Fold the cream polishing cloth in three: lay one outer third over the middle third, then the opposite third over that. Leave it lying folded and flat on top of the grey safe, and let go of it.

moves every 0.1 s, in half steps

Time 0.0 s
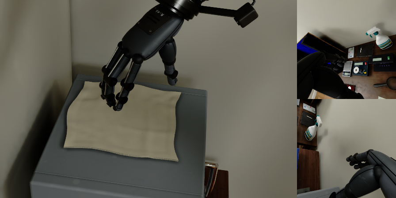C537 R505596381499600500422499438081t513490603i518589604m503590605r489590602e586508401 L552611274501600500578500562081t513510603i518411604m503411605r489410602e629512292

Rt500501500i500499500m500499500r500499500
R495512517500490500500t500512501i500488501m500488500r500488500
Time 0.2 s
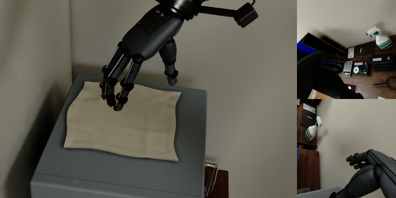C537 R505596381499600500422499437081t513491604i518588605m503589605r489589602e586508401 L552611274501600500578500562081t513510603i518411604m503411605r489410602e629512292

R488534543500476500500t500511501i500486501
R485552562500468500500t500514500i500487500m500488500r500489500
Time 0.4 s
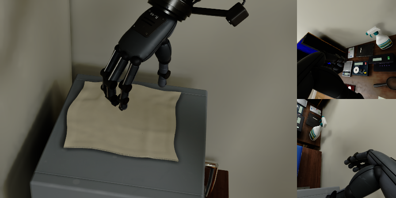C537 R504599385499600500427499431068t513499604i518578605m503580605r490580602e582510403 L552611274501600500578500562081t513510603i518411604m503411605r489410602e629512292

R481560569499466499500t500512500i500489500m500488500r500489500
R481564569499464499500t500513500i500488500m500488500r500488500
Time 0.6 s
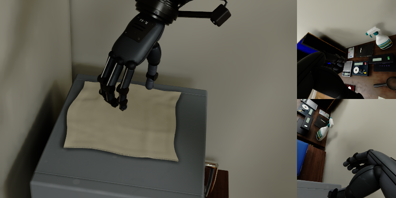C537 R502606392499600500437499423055t513506604i518572605m503574605r490575602e575515405 L552611274501600500578500562081t513510603i518411604m503411605r489410602e629512292

R484568569500464500500t500513500i500488500m500488500r500488500
R484572566500466500500t500511500i500493500m500488500r500488500
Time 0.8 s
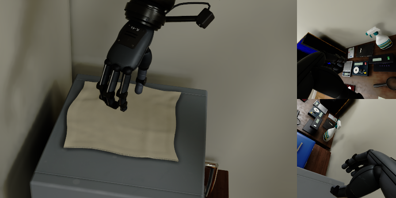C537 R499615402500600500451499413036t513515604i518562605m503565605r490565602e569522409 L552611274501600500578500562081t513510603i518411604m503411605r489410602e629512292

R485572562500466500500t500504500i500499500m500499500r500493500
R486570555500466500500t500502500i500497500m500495500r500495500
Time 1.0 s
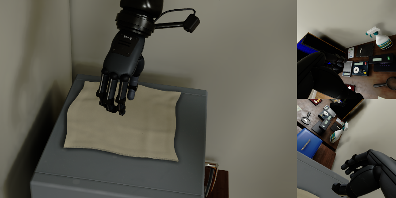C537 R497623408500600499463499407031t513518605i518562605m503562606r490560602e562531413 L552611274501600500578500562081t513510603i518411604m503411605r489410602e629512292

R488566549500466500500i500498500m500499500
R488562543500466500500t500505499i500495499m500496499
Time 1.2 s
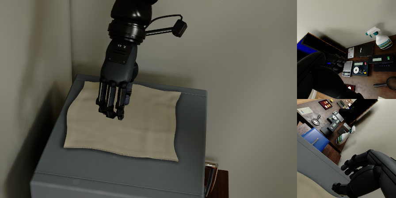C537 R496629412500600499472499404029t513518605i518560605m503560606r490559602e558540416 L552611274501600500578500562081t513510603i518411604m503411605r489410602e629512292

R489560539501464501500t500502500i500498500m500499500
R494542527501474501500t500506499i500497499m500498499
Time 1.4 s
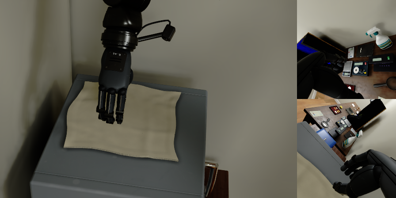C537 R495635417500600500485500401025t513521604i518558605m503559605r490558602e554550418 L552611274501600500578500562081t513510603i518411604m503411605r489410602e629512292

R498518511500490500500t500501500i500499500m500499500
Rt500499500i500501500 L503498500
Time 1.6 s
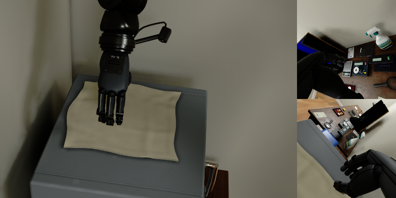C537 R494638418500600500490500400022t513523604i518557605m503558605r490558602e553553419 L552611274501600500578500562081t513510603i518411604m503411605r489410602e629512292

R501498499
hold
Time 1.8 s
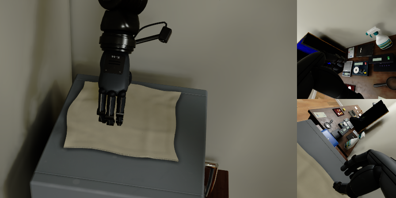C537 R495638418500600500490500400024t513522604i518558605m503558605r490558602e553553419 L552611274501600500578500562081t513510603i518411604m503411605r489410602e629512292

hold
R499528499
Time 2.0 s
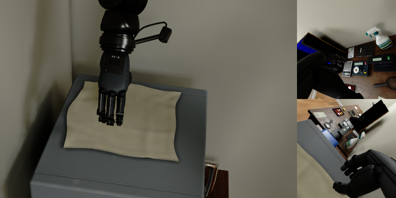C537 R494638418500600500490500401025t513521604i518558605m503558605r490558602e553553419 L552611274501600500578500562081t513510603i518411604m503411605r489410602e629512292

R500558494
R500562492
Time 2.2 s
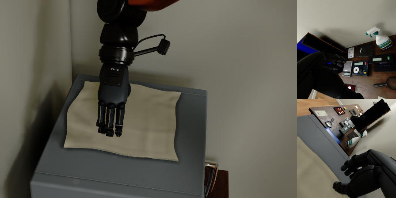C537 R494646417500600500490500401025t513521604i518558605m503558605r490558602e551557419 L552611274501600500578500562081t513510603i518411604m503411605r489410602e629512292

R499548489
R499536486501498501500
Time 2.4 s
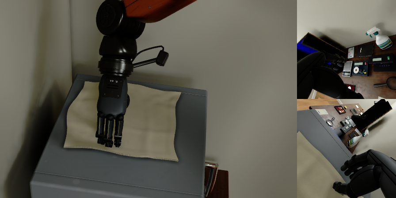C537 R494650416500600500490500401025t513521604i518558605m503558605r490558602e550561419 L552611274501600500578500562081t513510603i518411604m503411605r489410602e629512292

R499528486
R501522487500500500500
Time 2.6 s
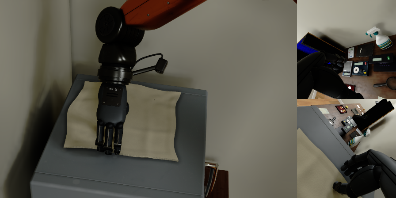C537 R494653415500600500491500400025t513521604i518558605m503558605r490558602e550563418 L552611274501600500578500562081t513510603i518411604m503411605r489410602e629512292

R499516489
hold
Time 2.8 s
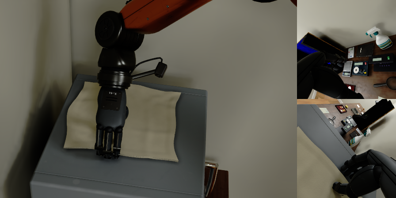C537 R494654414500600500490500400026t513520604i518558605m503558605r490558602e549564418 L552610274501600500578500562081t513510603i518411604m503411605r489410602e629512292

hold
R501506499
hold
Rt500505500i500496500m500495500r500494500
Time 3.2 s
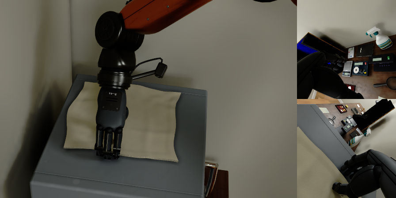C537 R494654414500600500490500400026t513519604i518558605m503558605r490558602e549564418 L552611274501600500578500562081t513510603i518411604m503411605r489410602e629512292

hold
Ri500496500m500495500r500494500
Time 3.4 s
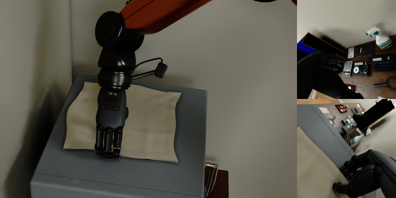C537 R494654414500600500490500400021t512521604i518555605m503554605r490554602e549564418 L552611274501600500578500562081t513510603i518411604m503411605r489410602e629512292

Rt500504500i500496500m500495500r500494500
Rt500504500i500496500m500495500r500494500
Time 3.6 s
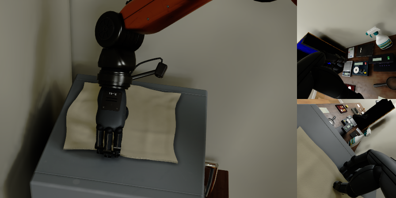C537 R494654414500600500490500400018t512522604i518554605m503552605r489551603e549564418 L552611274501600500578500562081t513510603i518411604m503411605r489410602e629512292

Rt500505500i500496500m500495500r500494500
Rt500505500i500496500m500495500r500494500
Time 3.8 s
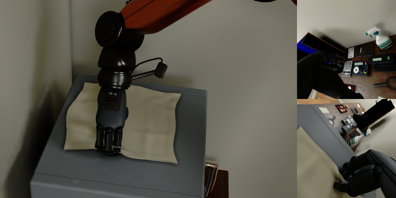C537 R494654414500600500490500400014t512524605i518551605m503549605r489547603e549564418 L552611274501600500578500562081t513510603i518411604m503411605r489410602e629512292

Rt500505500i500496500m500495500r500494500
Rt500506500i500496500m500495500r500494499
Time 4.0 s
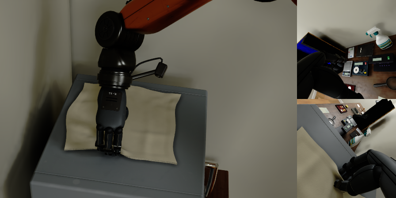C537 R494654414500600500490500400009t512525605i518549605m503546605r489544603e549564418 L552611274501600500578500562081t513510603i518411604m503411605r489410602e629512292

Rt500506500i500495500m500495500r500494499
Rt501507500i500495500m500495500
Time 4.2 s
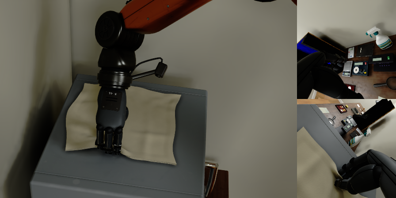C537 R494654414500600500490500400005t512527605i518546605m503543606r489540602e549564418 L552610274501600500578500562081t513510603i518411604m503411605r489410602e629512292

Rt501503500i500495500m500495500r500498500
Rt501502499i500494499
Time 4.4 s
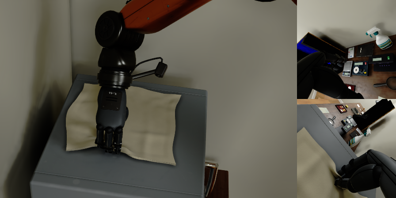C537 R494654414500600500490500400003t512528606i518545606m503542606r489538602e549564418 L552610274501600500578500562081t513510603i518411604m503411605r489410602e629512292

Ri500494498
Rt501510498i500497499m500497498
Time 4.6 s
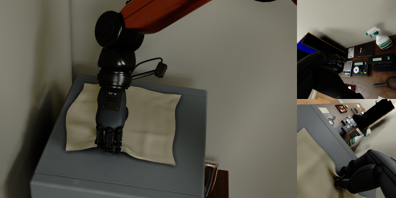C537 R494654413500600500490500400002t512526605i518541605m503540606r489538602e549564418 L552611274501600500578500562081t513510603i518411604m503411605r489410602e629512292

Rt501515496i499496498m500497497
R503506503t501516496
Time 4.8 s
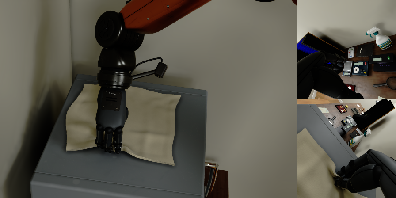C537 R494654414500600500490500400001t512528605i518542605m503540606r489538602e549564418 L552611274501600500578500562081t513510603i518411604m503411605r489410602e629512292

R502498504497500500500i499495498m501496498
R502488510494500500500
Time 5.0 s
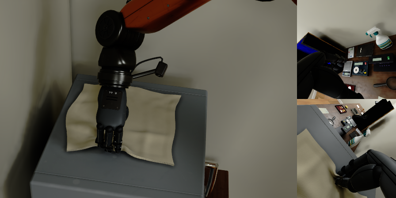C537 R494654414499600499491499400000t512530605i518543606m503541606r489538602e549563418 L552611274501600500578500562081t513510603i518411604m503411605r489410602e629512292

R502480515492500500500
R504474522489500501500
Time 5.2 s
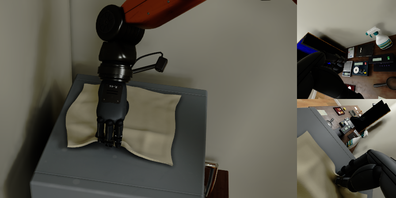C537 R494651416499600496491496401000t512530605i518543606m503541606r489538602e550564419 L552611274501600500578500562081t513510603i518411604m503411605r489410602e629512292

R506472529486500501500
R503474535483500501500
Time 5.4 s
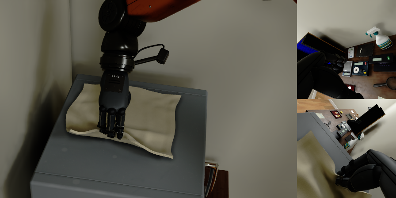C537 R495648419499600490491490401000t512530605i518543606m503541606r489538602e551565422 L552610274501600500578500562081t513510603i518411604m503411605r489410602e629512292

R502480545480500501500
R504488552482500502500
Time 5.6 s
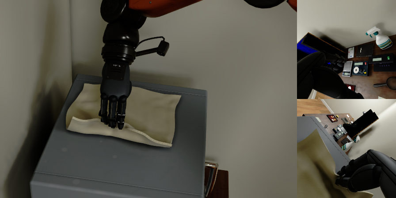C537 R495646424499598483491483402000t512530605i518543606m503541606r489538602e552570425 L552611274501600500578500562081t513510603i518411604m503411605r489410602e629512292

R507504549496500502500
R506518541511500499500
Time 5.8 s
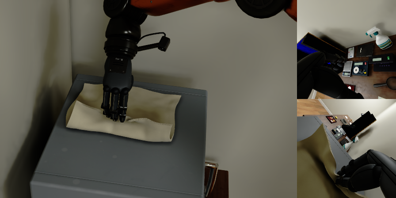C537 R495647428498598482491482402000t512530605i518543606m503541606r489538602e553575427 L552611275501600500578500562081t513510603i518411604m503411605r489410602e629512292

R504526525518500498500
R502526515515500498500
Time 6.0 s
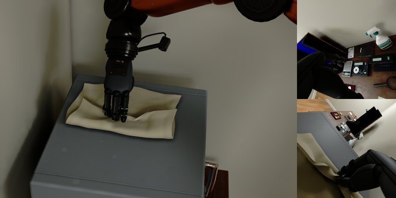C537 R496650432499599490491490401000t512530605i518543606m503541606r489538602e553576427 L552611274501600500578500562081t513510603i518411604m503411605r489410602e629512292

R500516508508500500500
hold
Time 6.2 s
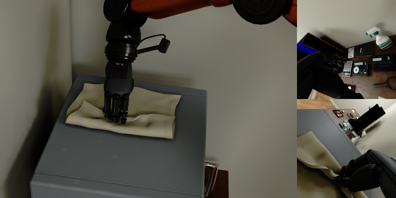C537 R496652433499600492491492401000t512530605i518543606m503541606r489538602e553577426 L552611274501600500578500562081t513510603i518411604m503411605r489410602e629512292

hold
hold
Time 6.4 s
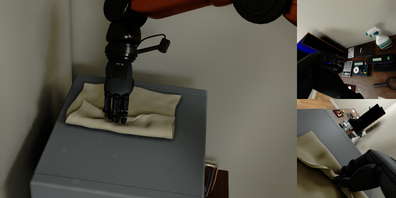C537 R496652433499600492491492401000t512530605i518543606m503541606r489538602e553577426 L552611274501600500578500562081t513510603i518411604m503411605r489410602e629512292

R500498503t501512496
R502500507t501507497i500499499m500500498r500505501
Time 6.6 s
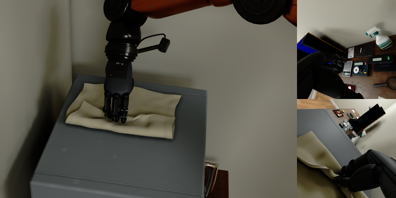C537 R496651433499600492491492401000t512530605i518543606m503541606r489538602e553577426 L552611274501600500578500562081t513510603i518411604m503411605r489410602e629512292

R502500510t501498499i500508500m500510499r500510501
R502500510t500491500i500514500m500515500r499517501
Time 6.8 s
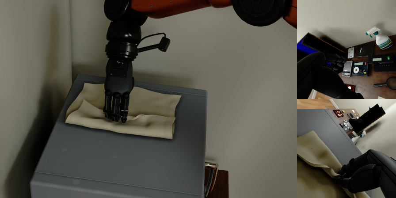C537 R496652434499600492491492401005t513530604i518547605m503547605r489545603e553578427 L552611274501600500578500562081t513510603i518411604m503411605r489410602e629512292

R502496510t500489500i500514500m500515500r500515499
R502492510t500492500i500509500m500509500
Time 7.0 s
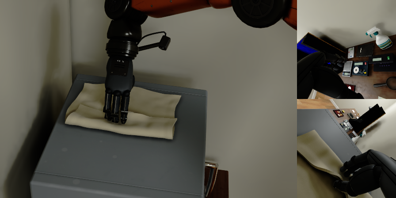C537 R496651436499600492491492401022t512522605i518557606m503556606r489555602e553579427 L552611274501600500578500562081t513510603i518411604m503411605r489410602e629512292

R501484511501500501500i500503500r501505499
R501476514501504501500
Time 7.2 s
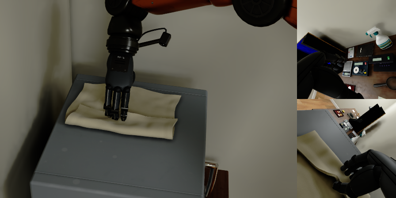C537 R496649437499600493491492401025t513521604i518558606m503558605r489557602e554579427 L552611274501600500578500562081t513510603i518411604m503411605r489410602e629512292

R502468515503522500500
R504464514504540498500
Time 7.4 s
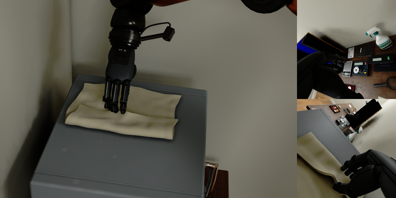C537 R496646439498600494480494402026t513520604i518558606m503558605r490558602e555573428 L552611274501600500578500562081t513510603i518411604m503411605r489410602e629512292

R505464515504552498500
R504470514504560498500
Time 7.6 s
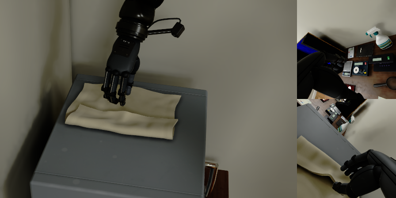C537 R496642440498600496460495409026t513520604i518558606m503558605r490558602e557563430 L552611274501600500578500562081t513510603i518411604m503411605r489410602e629512292

R502476515504564498500e522420496
R502482515503568497500
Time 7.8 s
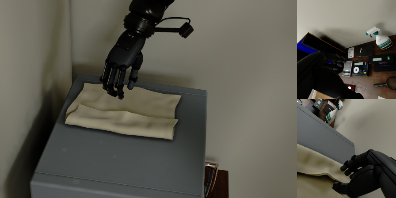C537 R497640442498600497438497421026t513520604i518558606m503558605r490558602e560554429 L552610274501600500578500562081t513510603i518411604m503411605r489410602e629512292

R501488514503570497500
R502492515503572497500
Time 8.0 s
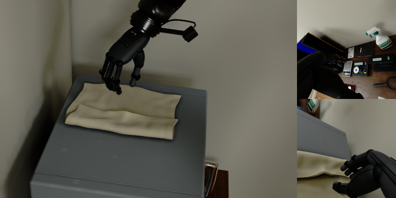C537 R497639443498600499420498441026t513520604i518558606m503558605r490558602e563547428 L552611274501600500578500562081t513510603i518411604m503411605r489410602e629512292

R501494517503576497500
R502498518503578497500
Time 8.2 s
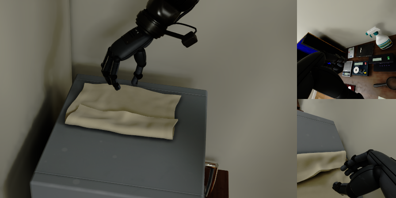C537 R497639445499600499408499460026t513520604i518558606m503558605r490558602e565542427 L552611274501600500578500562081t513510603i518411604m503411605r489410602e629512292

R502500515501578499500
R501498514501576499500
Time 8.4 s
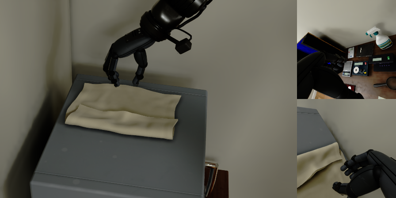C537 R497639447500600499400499496026t513520604i518558606m503558605r490558602e566538426 L552611274501600500578500562081t513510603i518411604m503411605r489410602e629512292

R502498513501560499500e513484498
R503500508501540499500e512494505
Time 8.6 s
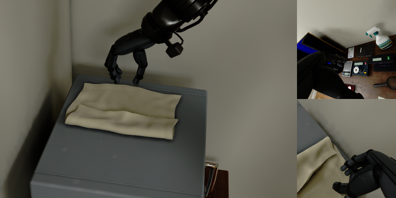C537 R497638448500600500401500513026t513520604i518558606m503558605r490558602e568536426 L552611274501600500578500562081t513510603i518411604m503411605r489410602e629512292

R503502506501530499500e489494482
R500500506500528500500
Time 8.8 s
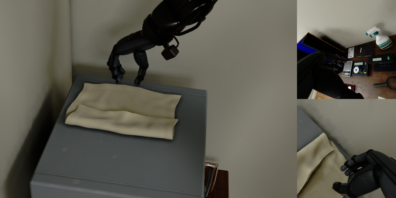C537 R498639449500600500404501526026t513520604i518558606m503558605r490558602e567536425 L552610275501600500578500562081t513510603i518411604m503411605r489410602e629512292

R496498504500530500500
R499498507501540499500
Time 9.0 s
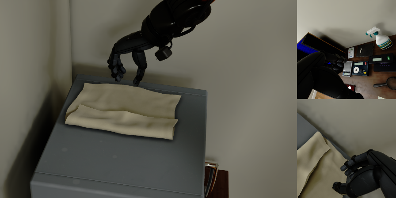C537 R497639449500600499406501535026t513520604i518558606m503558605r490558602e564535419 L552611274501600500578500562081t513510603i518411604m503411605r489410602e629512292

R502498510503552500500
R501496514501562501500
